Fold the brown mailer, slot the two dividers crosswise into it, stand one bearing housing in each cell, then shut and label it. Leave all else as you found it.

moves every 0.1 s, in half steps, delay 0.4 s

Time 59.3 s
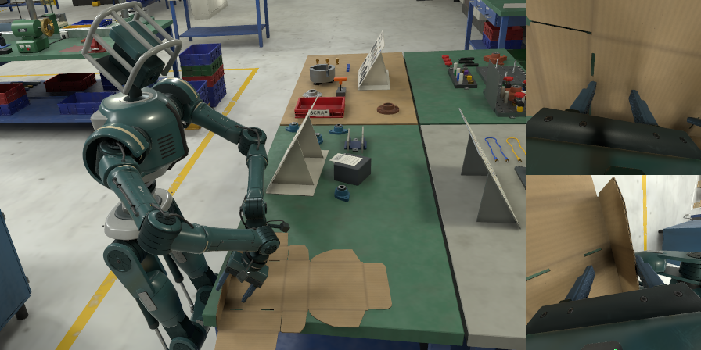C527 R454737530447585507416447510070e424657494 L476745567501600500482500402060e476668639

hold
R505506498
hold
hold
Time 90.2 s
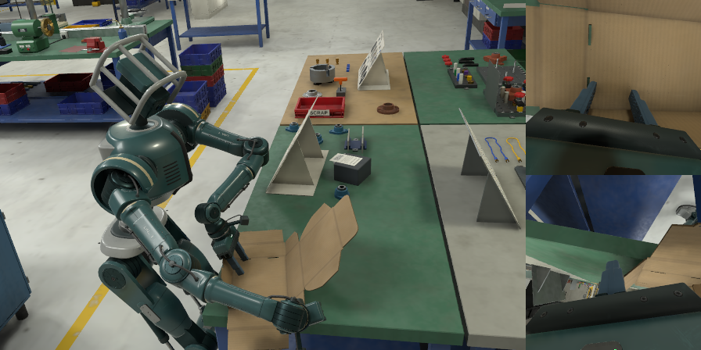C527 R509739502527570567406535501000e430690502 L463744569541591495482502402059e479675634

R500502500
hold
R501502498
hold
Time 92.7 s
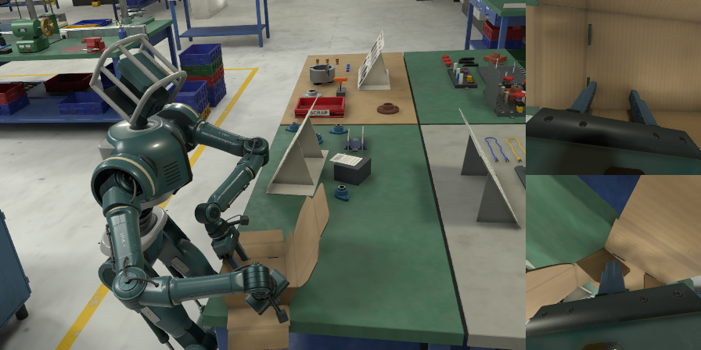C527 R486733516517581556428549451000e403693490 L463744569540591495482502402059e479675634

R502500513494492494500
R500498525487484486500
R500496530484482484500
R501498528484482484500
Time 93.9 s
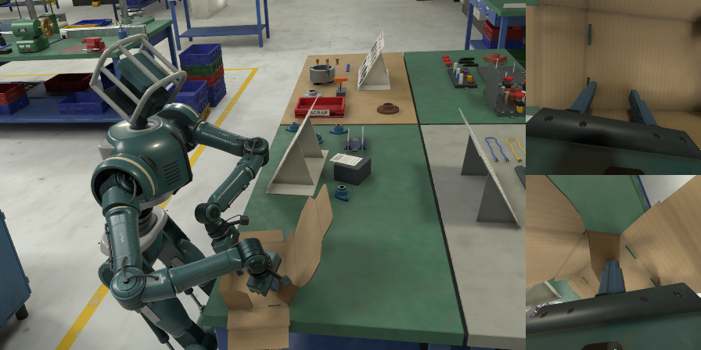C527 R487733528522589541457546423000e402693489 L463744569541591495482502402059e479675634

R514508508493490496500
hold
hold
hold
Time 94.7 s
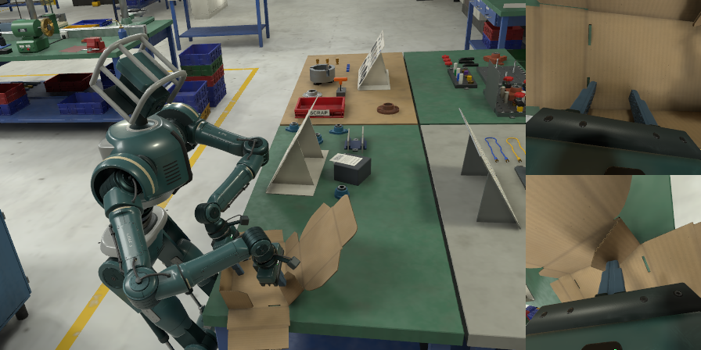C527 R492735534527591531477537410000e408696493 L463744569541591495482502402059e479675634

R505494446497492526500
R513496448494492527514
R512478461495490522509
R507458474493488517515e545458506
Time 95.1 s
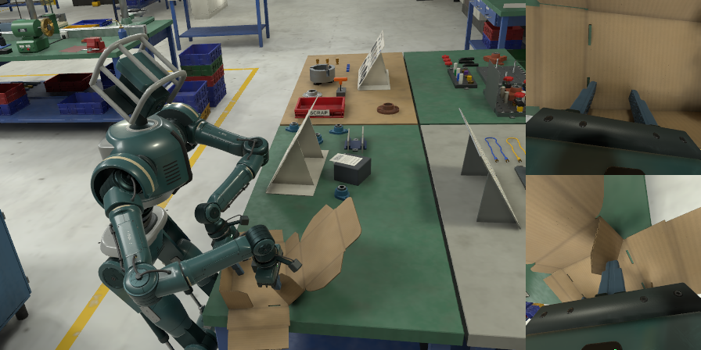C527 R488731526512595529474531409000e409693492 L463744569541591495482502402059e479675634

R508446477491486516500e543440501
R511446476491486516522e544438504
R509468496490484515500e540454511
R506490515489482512524e535468515
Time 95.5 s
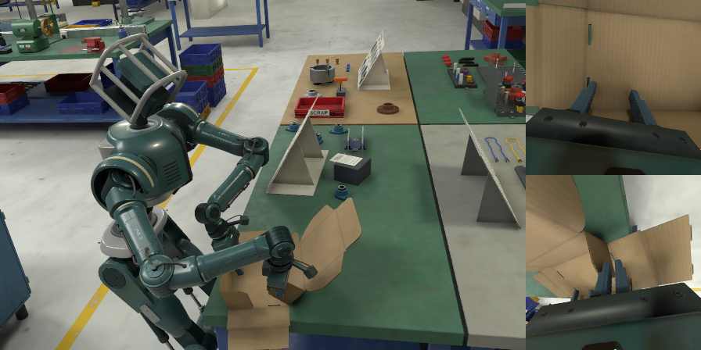C527 R490727516493596526476524406008e419689494 L463744569540591495482502402059e479675634

R505500523490480510500e532476517
R505502523490478510525e532478520
R507504524489478512500e535476524
R506502522489482512500e532478525
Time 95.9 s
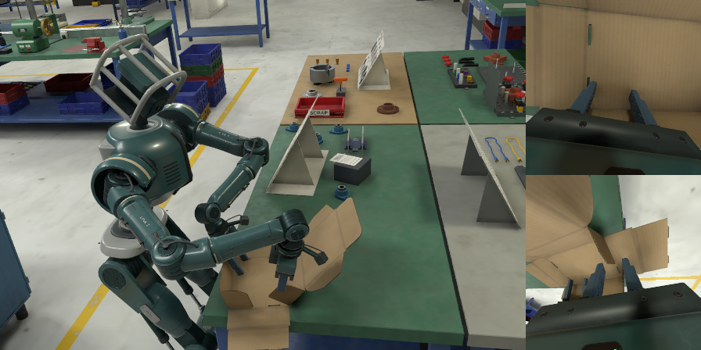C527 R491718514480596517485514402036e428677495 L463744569541591495482502402059e479675634

R505500512494488506500e519488515
R503502504499496502500e507494504
hold
hold
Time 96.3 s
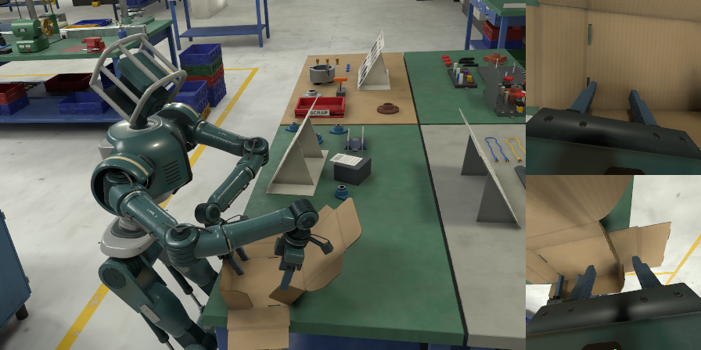C527 R493718520469595505500505400065e436671500 L463744569541591495482502402059e479675634

hold
hold
R493540501501500507485e504502505
R483574502501500514480e507502508
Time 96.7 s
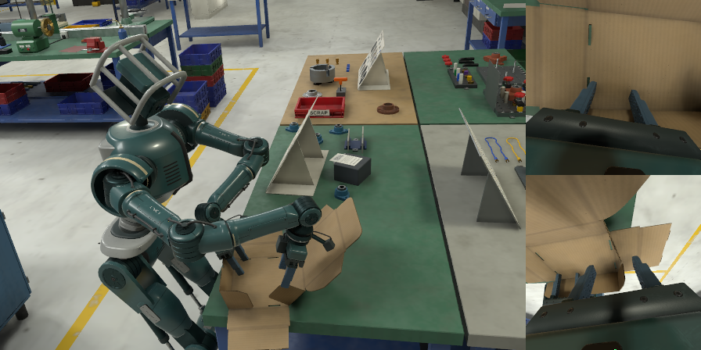C527 R493718521467595503503504400065e438670502 L463744569540591495482502402059e479675634

R480572503500500512500e503508504
R481552501500500504486
R483542502
R486538501
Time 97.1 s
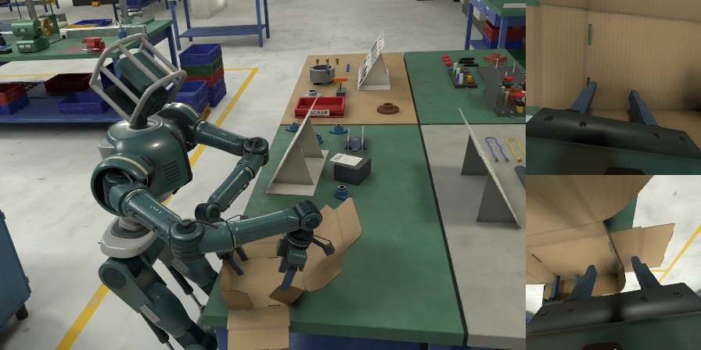C527 R492723521464593503503504400058e438670502 L463744569541591495482502402059e479675634

R491524500
hold
hold
R502502501500500500460
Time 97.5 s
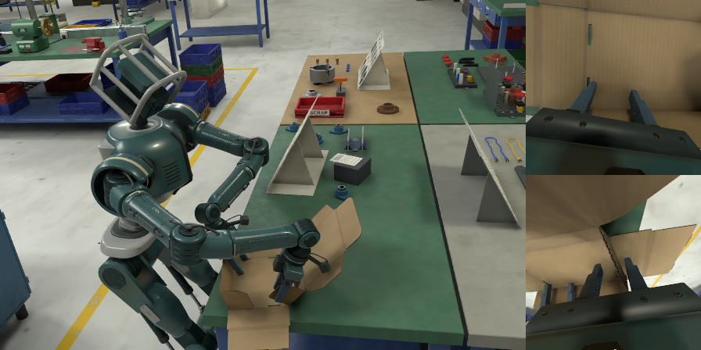C527 R487735522461592503503504400040e438672502 L463744569541591495482502402059e479675634

hold
hold
R501500498
hold
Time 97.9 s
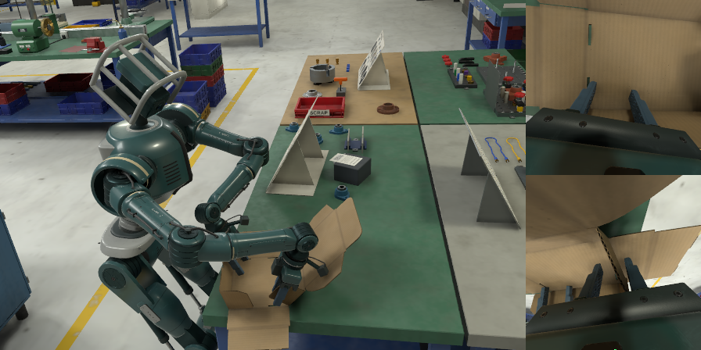C527 R487737522461592503503504400039e437674501 L463744569541591495482502402059e479675634

hold
hold
hold
hold
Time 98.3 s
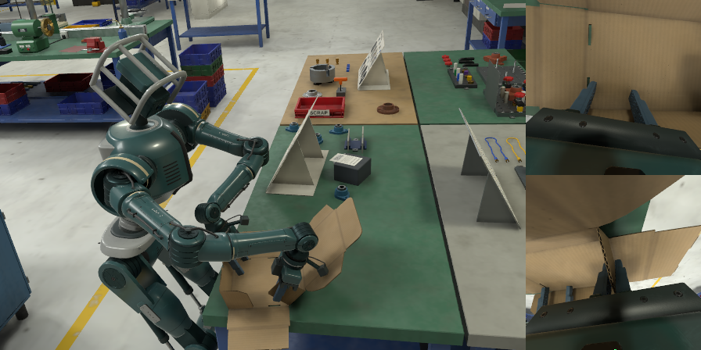C527 R487737522461592503503504400004e437674501 L463744569541591495482502402059e479675634

hold
hold
R502500501
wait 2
R497504501499500486500
R495508502498502471500
R491510500499504468500
R491510500499504470500
R493510501499504470500
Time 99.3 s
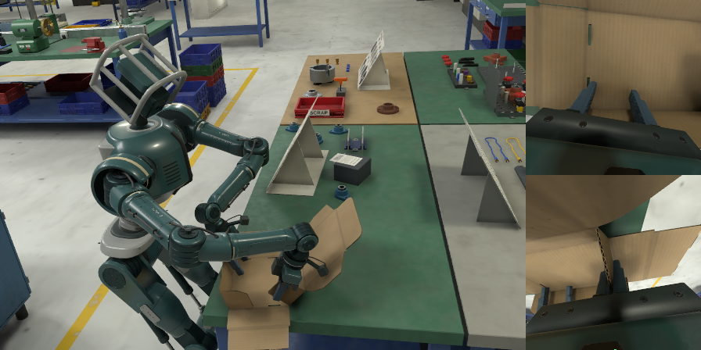C527 R487737522462592502503504400002e437674501 L463744569540591495482502402059e479675634

R495510502499504470500
R495510502499504470500
R495510502499504470500
R495512502499502470500
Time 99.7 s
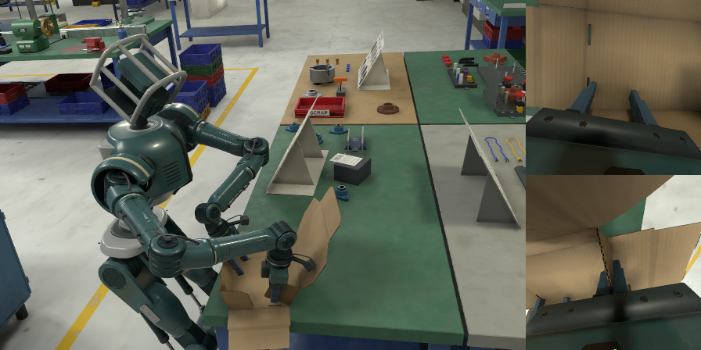C527 R485739522486599501501501400002e426673493 L463744569540591495482502402060e479675634

R496514500500500470500
R496512500501498473500
R497510501499498477500
R499510502501500487500
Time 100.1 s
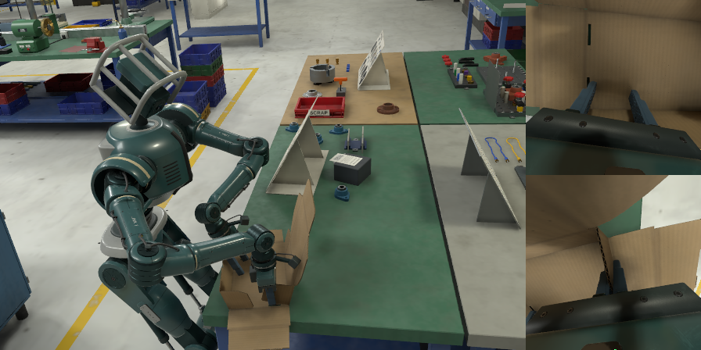C527 R484741523510599499497499400002e415674487 L463744568540591495482502402060e479675634

R500508500
R500506500
hold
hold
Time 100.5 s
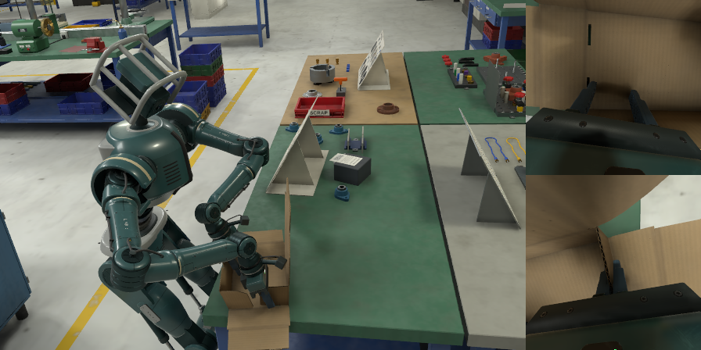C527 R483744523530596499497500400002e406674484 L463744568540591495482502402059e479675634

R500510500 L496496503504500500496
R502514501 L491478504504500500492
R502516501 L486464501502500501492
L487460502500498500492
L487458507497486505500
L488456514495474513492
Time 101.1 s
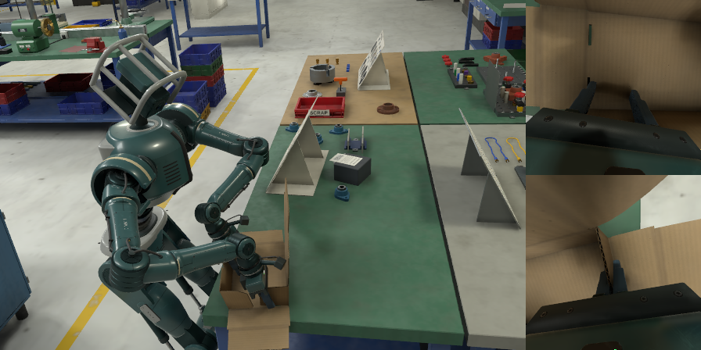C527 R483744523530595499497500400002e405675484 L462743569540591496482503402059e479675633

L489456517492470514500e508502518
L489456517492470514492e508502518
L486458517492470514500e510484515
L485460519494468515494e509470512
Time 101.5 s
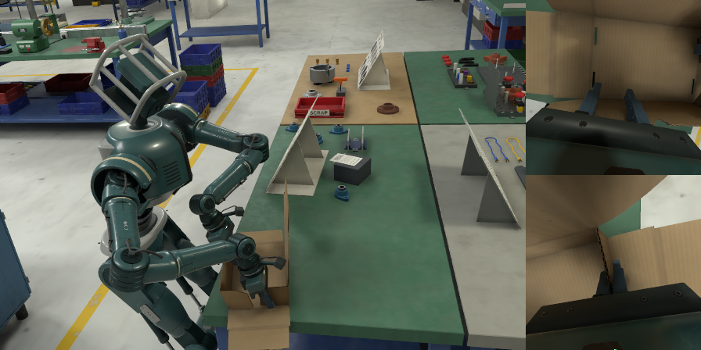C527 R483744523530595499497500400002e405675484 L459735570539592497487502401044e479671633

L486476522494470511500
L484494525495470509496
L483506527495470509500e506500515
L484506525496470507495e509484516
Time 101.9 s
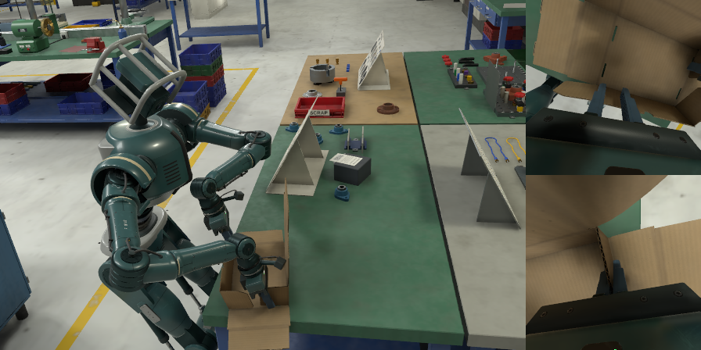C527 R483744523530595499497500400002e405675484 L456725574529596499510496401028e481670637

L483504527496470507500e507492516
L483502527495470509497
L485504528495470509500
L485506528495470509500
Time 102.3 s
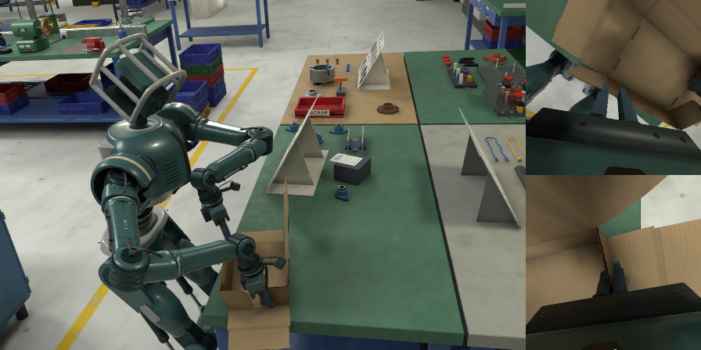C527 R483744523530595499497500400002e405674484 L452722579522598500533493406018e483668641

L484506530496472507500
L482504529496472507497
L482504529495470509500
L486510526496472507500
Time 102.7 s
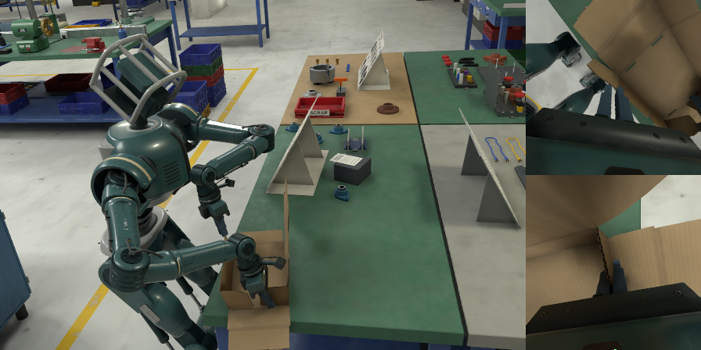C527 R483744523530595499497500400002e405675484 L448722585516599501554492416009e485668645

L489536517497480505500
L492566507500488504500
L496580503501492503500
L498576504499494502500
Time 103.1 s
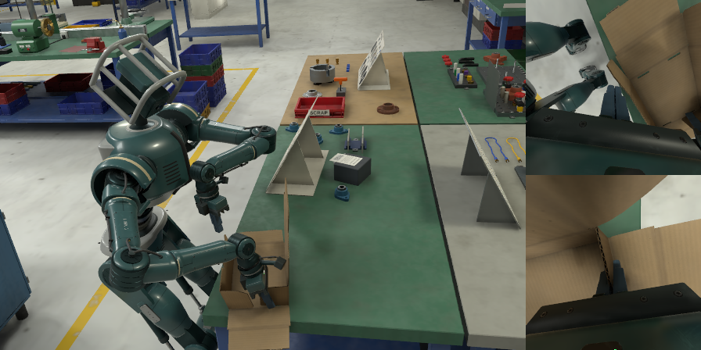C527 R483744523530595499497500400002e405675484 L444723592510599500572493431000e486672650

L499546502
L500514500
hold
hold
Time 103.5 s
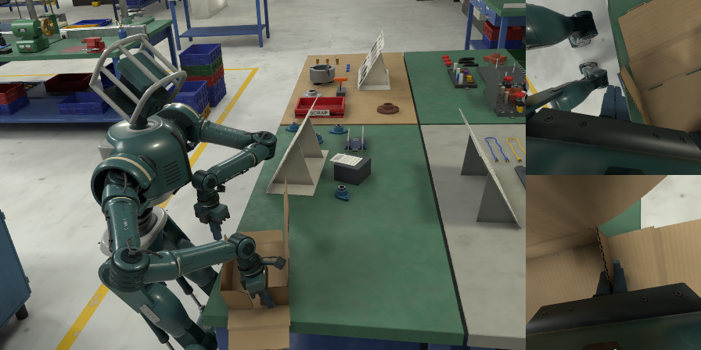C527 R483744523530595499497500400002e405675484 L442735595507600500580494440000e485680653

L511502501
L521502503
L534496509502506501500
L543490512502512501500
